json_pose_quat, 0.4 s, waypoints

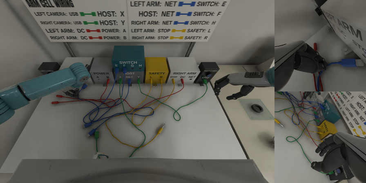R 370 -359 173, 0 0 -100, 64 77 0, 28, tips 16 25 124, 24 68 125, 7 69 125. L 472 357 15, 5 1 -100, 10 -99 -1, 0, tips 14 -44 125, 23 -48 125, 6 -50 125. Base. Head 0 55. Camera 124 0 548, 57 0 -82, 0 -100 0
{"right": {"position": [0.370, -0.359, 0.173], "rotation": [0.000, 0.340, 0.941, 0.002], "gripper": 0.028, "thumb": [0.016, 0.025, 0.124], "index": [0.024, 0.068, 0.125], "middle": [0.007, 0.069, 0.125]}, "left": {"position": [0.472, 0.357, 0.015], "rotation": [0.004, -0.998, -0.052, -0.026], "gripper": 0.000, "thumb": [0.014, -0.044, 0.125], "index": [0.023, -0.048, 0.125], "middle": [0.006, -0.050, 0.125]}, "base": [0.000, 0.000, 0.000], "head": [0.001, 0.965]}

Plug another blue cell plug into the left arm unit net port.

{"right": {"position": [0.370, -0.359, 0.174], "gripper": 0.027, "thumb": [0.016, 0.026, 0.124]}, "left": {"position": [0.469, 0.338, 0.014], "rotation": [0.003, -0.998, -0.051, -0.026], "thumb": [0.016, -0.050, 0.122], "index": [0.023, -0.048, 0.124], "middle": [0.006, -0.049, 0.123]}}
